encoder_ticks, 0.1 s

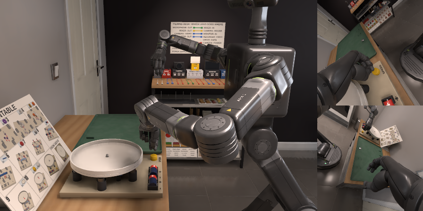R joints 60 86 -42 79 -59 97 109, 356 -507 264, 0 0 -100, 32 95 0, 36, tips 15 21 124, 24 72 125, 6 72 125, -10 40 66, -21 39 60. L joints 60 47 -73 109 91 -60 -37, 379 98 68, -1 0 -100, -1 100 0, 0, tips 15 -57 114, 22 -47 118, 5 -44 113, -10 -40 66, -21 -39 60. Torso joints 359. Base. Camera 356 1051 524, 1 -96 -28, -100 -1 1
2728,3025,1573,2952,1377,3153,3284,36,15,21,124,24,72,125,6,72,125,-10,40,66,-21,39,60,2731,2585,1220,3283,3078,1361,1627,0,15,-57,114,22,-47,118,5,-44,113,-10,-40,66,-21,-39,60,359,0,0,2048

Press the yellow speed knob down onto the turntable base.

2728,3024,1573,2952,1377,3153,3284,36,16,21,124,24,72,125,6,72,125,-10,41,65,-21,39,59,2735,2585,1222,3284,3081,1357,1629,51,15,-14,124,24,-81,125,6,-80,124,-10,-40,66,-21,-39,59,359,0,0,2048
